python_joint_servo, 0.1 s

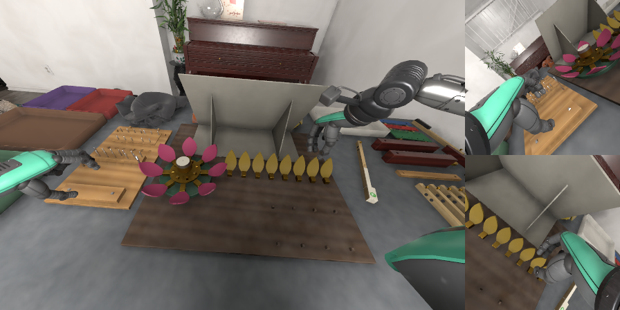R joints 64 104 -46 130 84 -72 46, 407 -373 131, -20 6 -98, 95 -23 -21, 24, tips 15 27 124, 24 66 126, 6 66 125, -10 40 66, -21 39 60. L joints 103 94 -103 127 97 -20 -16, 491 239 96, 33 -26 -91, -71 57 -42, 58, tips 15 -10 124, 24 -84 125, 6 -83 126, -10 -41 66, -21 -39 60. Torso joints 180. Base. Camera 174 -27 426, 66 -25 -71, -29 -95 6
right.servo_j([1.114, 1.811, -0.795, 2.264, 1.463, -1.256, 0.803])
right.gripper.move(0.024)
right.move_thumb(0.015, 0.027, 0.124)
right.move_index(0.024, 0.066, 0.126)
right.move_middle(0.006, 0.066, 0.125)
right.move_ring(-0.010, 0.040, 0.066)
right.move_little(-0.021, 0.039, 0.060)
left.servo_j([1.797, 1.646, -1.793, 2.219, 1.691, -0.341, -0.277])
left.gripper.move(0.058)
left.move_thumb(0.015, -0.010, 0.124)
left.move_index(0.024, -0.084, 0.125)
left.move_middle(0.006, -0.083, 0.126)
left.move_ring(-0.010, -0.041, 0.066)
left.move_little(-0.021, -0.039, 0.060)
torso.move(0.180)
base.move(0.000, 0.000, 0.000)

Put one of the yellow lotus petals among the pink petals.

right.servo_j([1.118, 1.882, -0.868, 2.170, 1.492, -1.193, 0.718])
right.move_index(0.024, 0.067, 0.126)
right.move_middle(0.006, 0.067, 0.125)
right.move_little(-0.021, 0.039, 0.059)
left.servo_j([1.796, 1.646, -1.794, 2.218, 1.690, -0.339, -0.277])
left.gripper.move(0.059)
left.move_thumb(0.016, -0.010, 0.124)
left.move_index(0.024, -0.085, 0.125)
left.move_middle(0.006, -0.084, 0.126)
left.move_little(-0.022, -0.040, 0.059)
torso.move(0.181)
